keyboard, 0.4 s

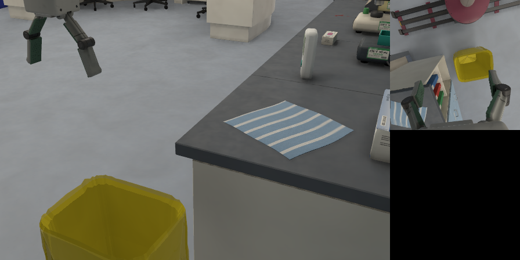R -237 227 663, 0 100 0, -87 0 50, 126. Base. Camera 1295, 0 47 88, 100 1 0

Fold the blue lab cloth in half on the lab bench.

B 1 -12 0.0
